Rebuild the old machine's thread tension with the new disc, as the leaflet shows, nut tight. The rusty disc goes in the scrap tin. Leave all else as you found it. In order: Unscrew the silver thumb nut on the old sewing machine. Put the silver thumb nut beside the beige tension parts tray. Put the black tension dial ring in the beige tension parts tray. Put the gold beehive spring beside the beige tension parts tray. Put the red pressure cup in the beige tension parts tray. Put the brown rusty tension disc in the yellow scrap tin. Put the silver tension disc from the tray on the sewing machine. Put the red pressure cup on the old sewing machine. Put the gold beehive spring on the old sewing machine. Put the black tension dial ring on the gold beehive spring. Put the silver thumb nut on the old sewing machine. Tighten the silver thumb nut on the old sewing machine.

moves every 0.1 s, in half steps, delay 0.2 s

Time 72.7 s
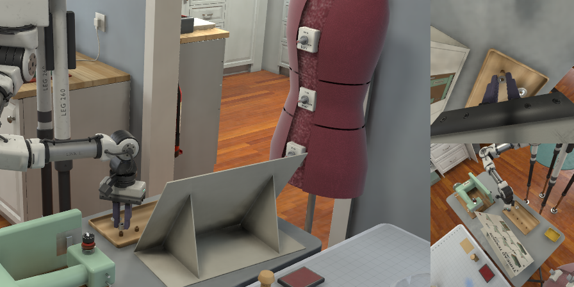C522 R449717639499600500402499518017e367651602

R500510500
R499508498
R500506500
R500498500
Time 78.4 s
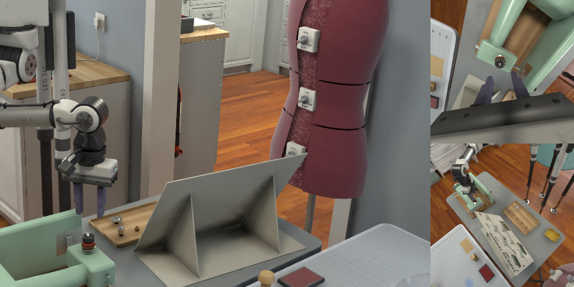C522 R439679575500600501402499518038e353631599

R500536500
R500520500
R500508500
hold
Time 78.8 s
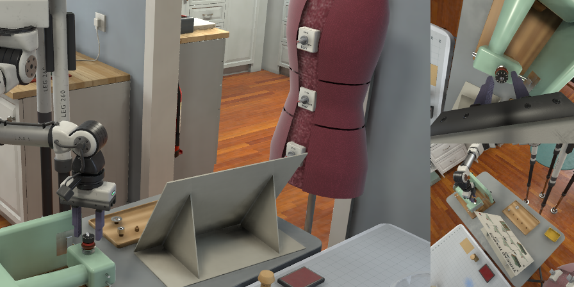C522 R439688574500600500402499518038e353635600

hold
R502500499500500500497
R501498498
hold
R499498498500500500497
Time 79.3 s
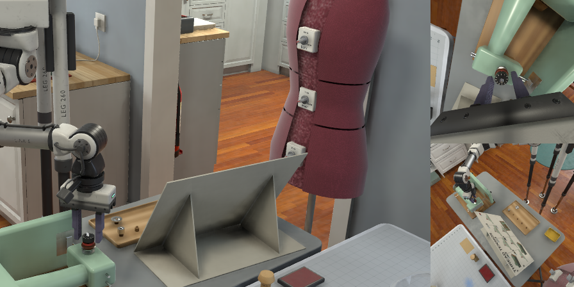C522 R439689574500600500402500518038e353635600

hold
R500500500500500500497
hold
R500500500500500500497
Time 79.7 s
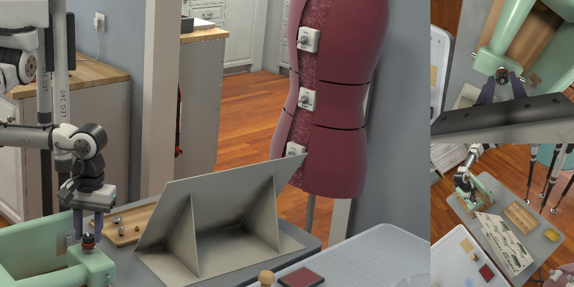C522 R439689573500600500402500518029e353635600

hold
R500500500500500500497
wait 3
R500496500
R501492498
R501480498
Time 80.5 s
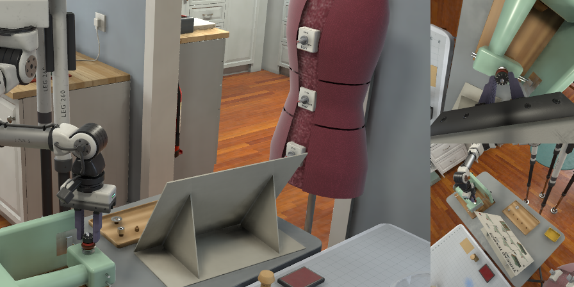C522 R439689573500600500402500518026e353635600

R499470498
R500456500e499472498
R501450504
R507448523
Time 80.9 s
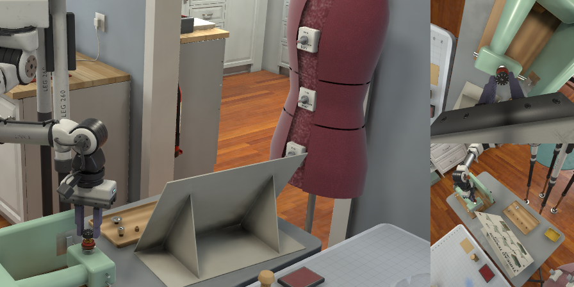C522 R439684573500600500402500518026e353632599

R513458546
R519476567
R523492581e506496498
R525502589
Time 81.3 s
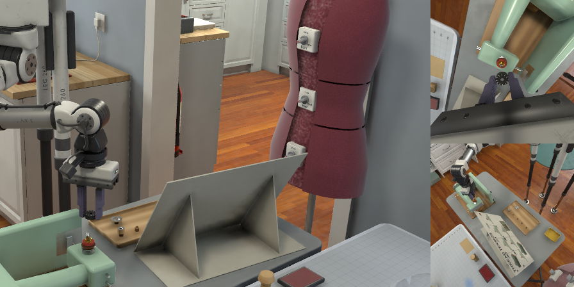C522 R441674579500600500402500518026e354628599

R525504590
R527504590
R529506587
R529508587
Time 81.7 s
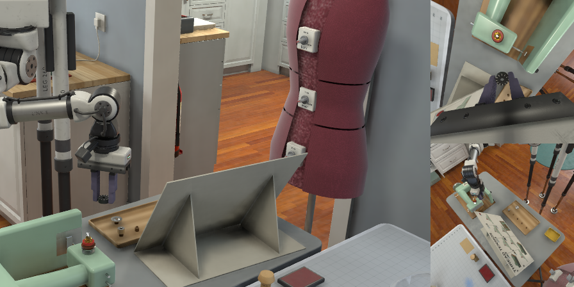C522 R446674598500600500402500518026e357629599

R527512588e537502498
R525512590
R524512593
R525516590
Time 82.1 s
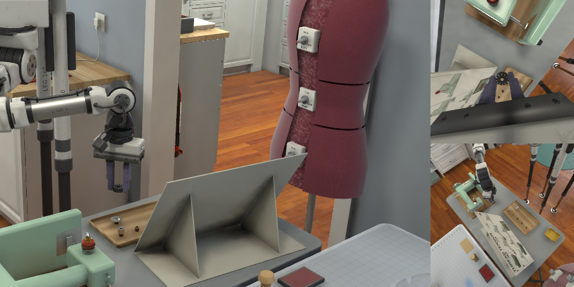C522 R451676616500600500402500518026e365630598

R525526582
R520544571
R513564561
R508576550e523534508
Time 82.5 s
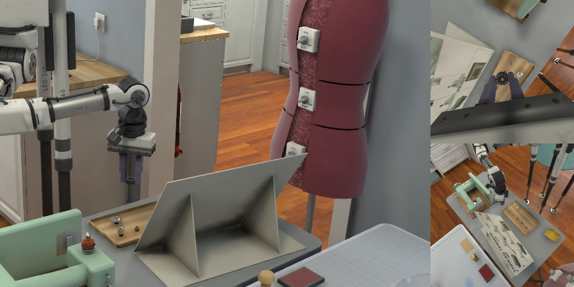C522 R456681634500600500402500518026e375634599

R505582540
R503582532
R503580524
R502572514
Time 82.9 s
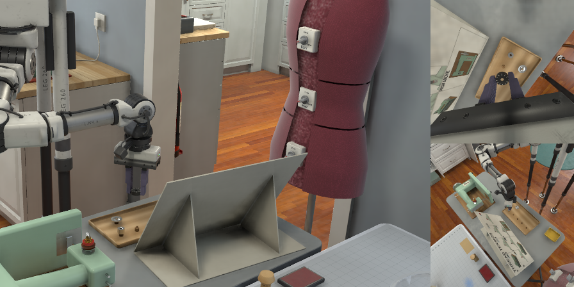C522 R458697644499600500402499518026e379642601

R502562506
R501550502
R501540502
R501526502
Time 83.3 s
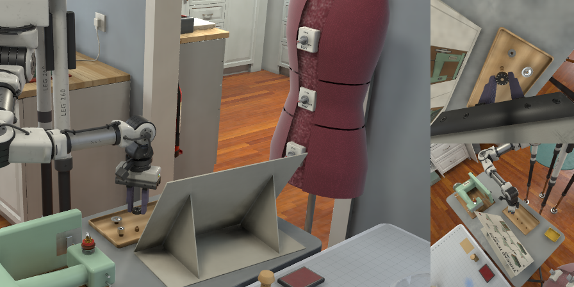C522 R458711647499600500402499518026e380649603

R500516500
hold
R500502500
hold
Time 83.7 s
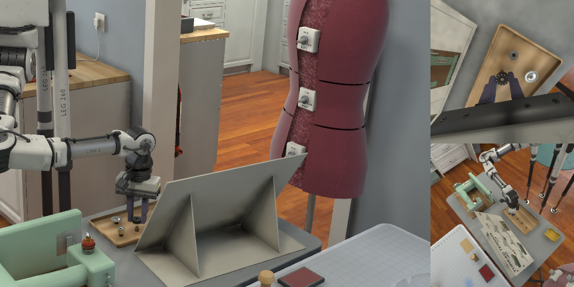C522 R458716647499600500402499518026e379651604

hold
R500502500
R500506500e502496499
R500510500
R500512500
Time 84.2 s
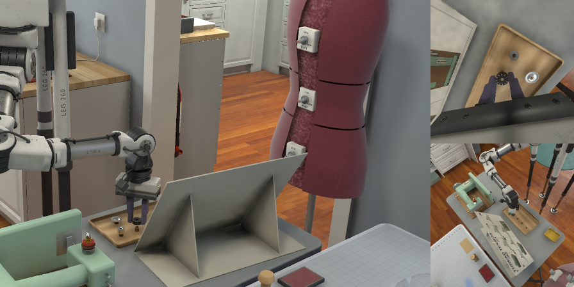C522 R458717647500600500402500518026e380651603

R500512500
R502510499
R502510499
R500510500
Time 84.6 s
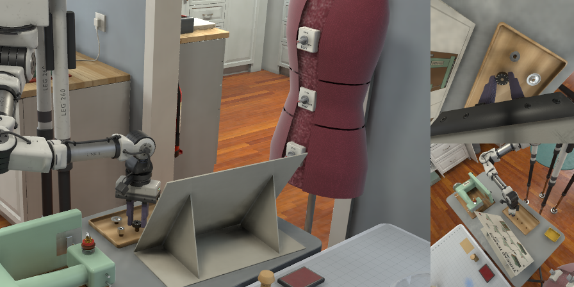C522 R458719647499600500402499518026e380652604

R500510500
R500510500
R500508500
hold
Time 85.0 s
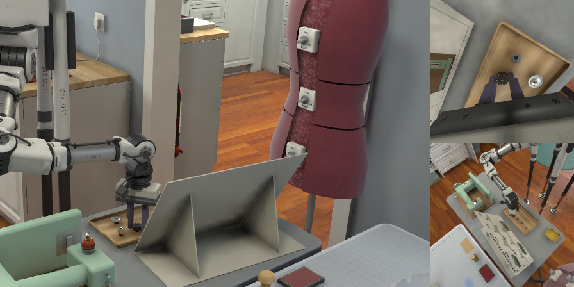C522 R459721647500600500402500518026e380653604

R499502498
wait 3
R500500500500500500509
hold
hold
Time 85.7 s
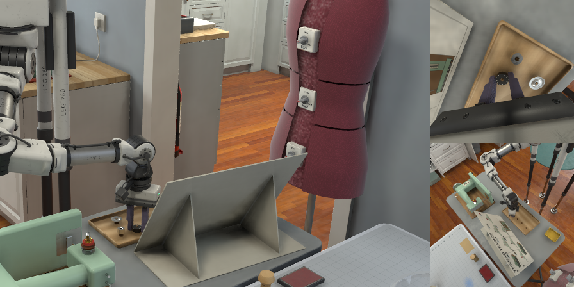C522 R459722647500600500402500518026e380653604

hold
hold
hold
R501492502
R501482502
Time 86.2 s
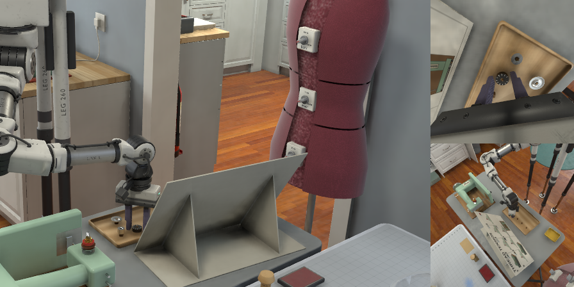C522 R459722647500600500402500518035e379653604

R500466500
R499452498
R499432496
R498418492e496460487
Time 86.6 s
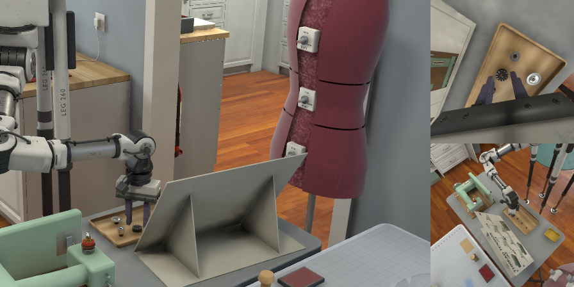C522 R459716647500600500402500518035e380651603

R495410483e494450485
R495408474
R493408469
R492412465500500500497
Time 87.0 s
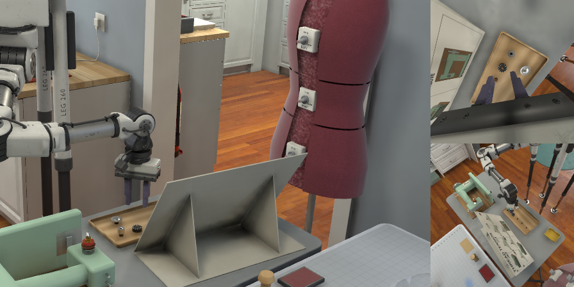C522 R458697644500600500402500518035e378642601

R492416457500500500497
R491424446
R487442431e467464495
R482462420e457470495
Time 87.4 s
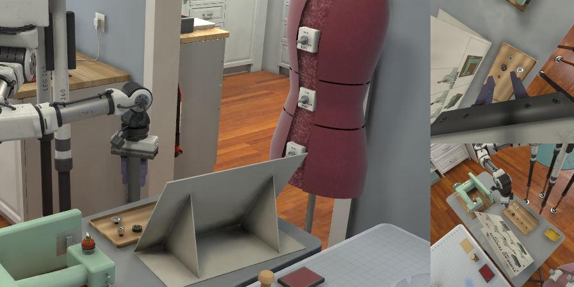C522 R456680635500600500402500518032e374633599

R477480411
R475492411
R475496410
R474496408
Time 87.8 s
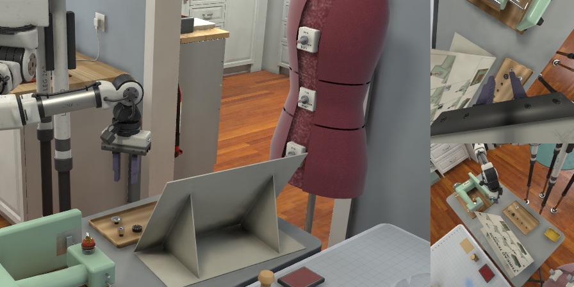C522 R452674617500600501402500518032e365630598

R473494406
R472494406500500500497e469488502
R472496408
R474498408
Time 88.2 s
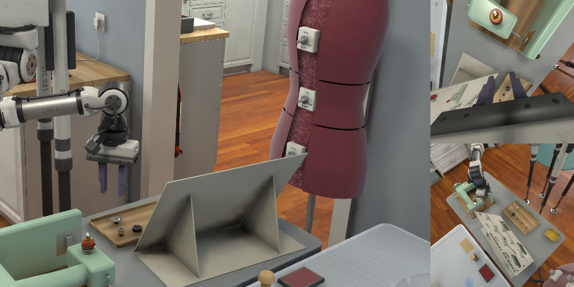C522 R446673598500600501402500518032e357629599

R475504405
R474516408
R480540431e492510502
R487562460
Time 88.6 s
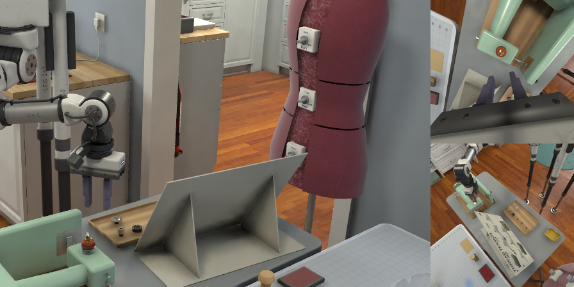C522 R441674578500600501402500518032e354629599

R493566483
R496558495
R500538500
R499520502
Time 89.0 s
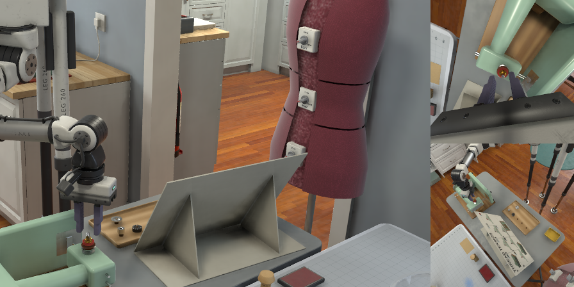C522 R439687573500600501402500518029e354634600

R498506501
R500502500
hold
hold
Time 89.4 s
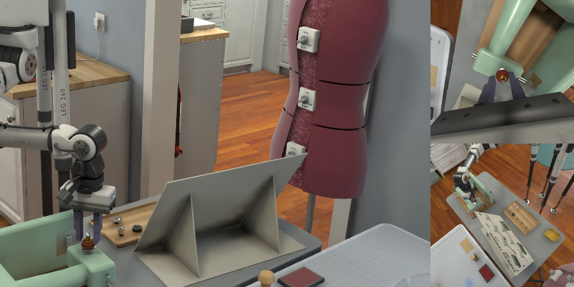C522 R439689573500600501402500518029e353636600

R500500500500500500497
hold
R499500502
R499502504500500500497
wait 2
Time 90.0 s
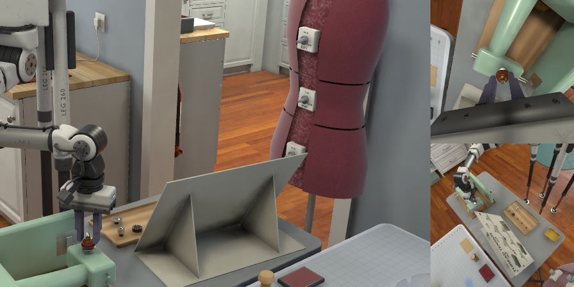C522 R439689573500600501402500518023e353636600

R500502500
hold
R500502500
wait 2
R500502500500500500497
R500502500500500500496
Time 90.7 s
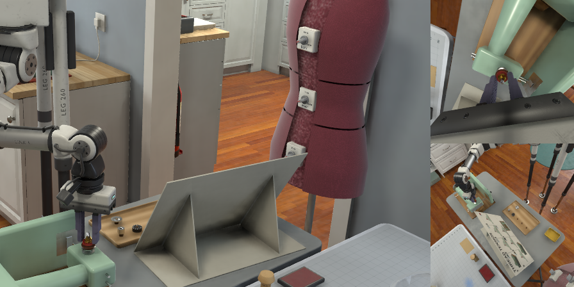C522 R439690573500600501402500518023e353636600

hold
hold
R500502500500500500497
hold
hold
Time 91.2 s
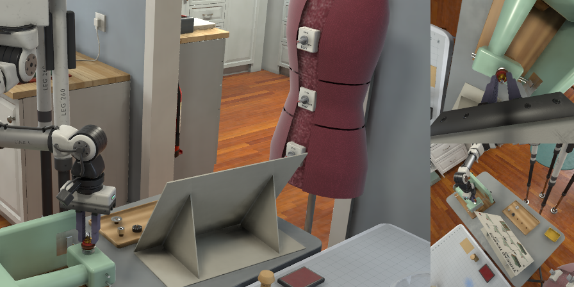C522 R439690573500600500402500518017e353636600

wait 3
R500498500
R500496500
R500492500
R500490500
R500488500
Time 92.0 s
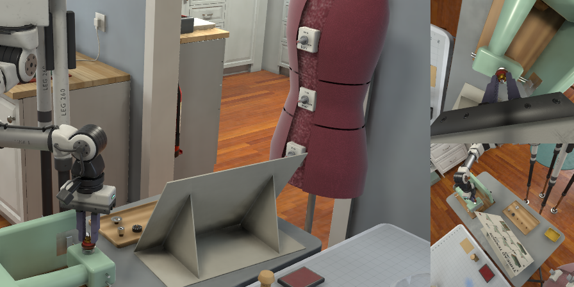C522 R439689573500600500402500518017e353636600

R500488500
R500490500
R502492499
R502494499
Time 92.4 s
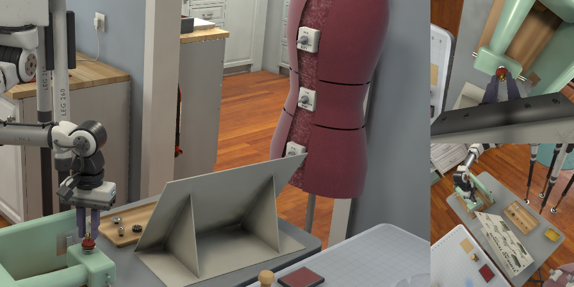C522 R439687573500600500402500518017e353635600

hold
hold
hold
R500496500
R498490501e498488499
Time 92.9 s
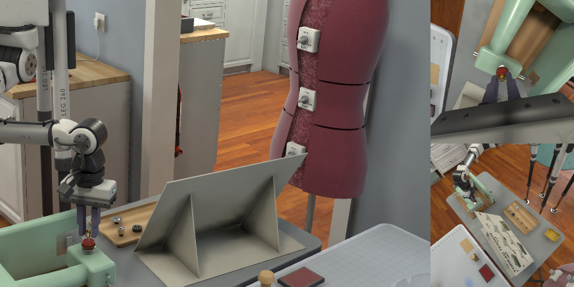C522 R439686573500600500402500518017e353634600

R500480500
R501470502
R502456508
R504450515
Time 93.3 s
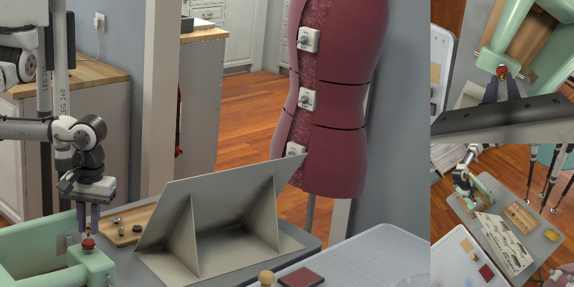C522 R439682574500600500402500518017e353632599

R513460540
R525478566e508486498
R533494582
R537502587
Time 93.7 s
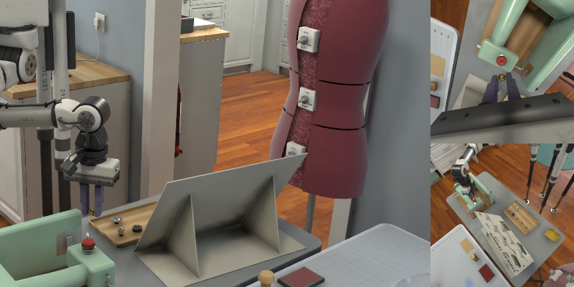C522 R442674581500600500402500518017e354628599

R539508589
R538508589
R536506592
R536504592e543504498
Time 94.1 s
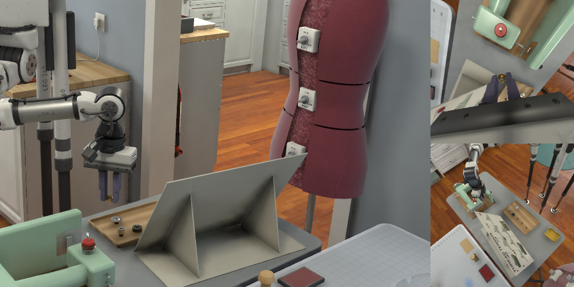C522 R450675600500600500402500518017e360630598

R536506592e548502499
R536508592e552498500
R537508594
R537506594
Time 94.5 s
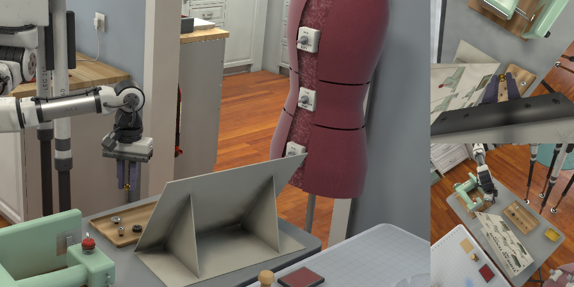C522 R457676619500600500402500518017e370630598

R535510594
R534518590
R527536582
R522556571
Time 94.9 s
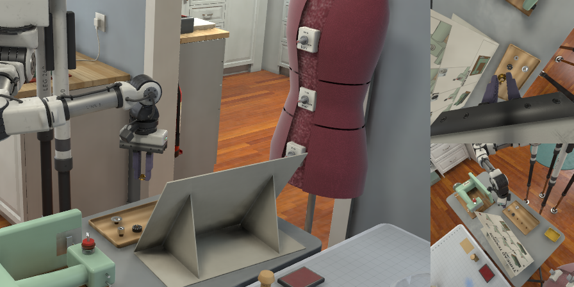C522 R464679639500600500402500518017e383632600

R516574558e535534513
R511582547e527536513
R506586536e516544514
R504588528e510546514
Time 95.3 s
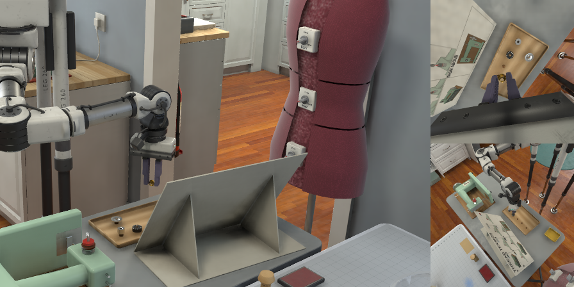C522 R468693651500600500402500518017e391639603

R502582516e505538511
R502570508
R502554501
R501544502
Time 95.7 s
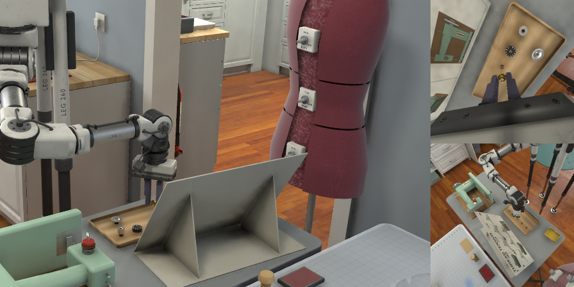C522 R468710655500600500402500518017e393647605

R500530500
R499518498
hold
hold
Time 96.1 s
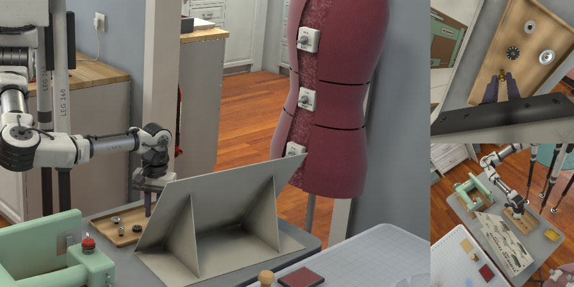C522 R468717655500600500402500518017e393651606

R500500500
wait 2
R500502500
R498504501
R498506499
R498506499
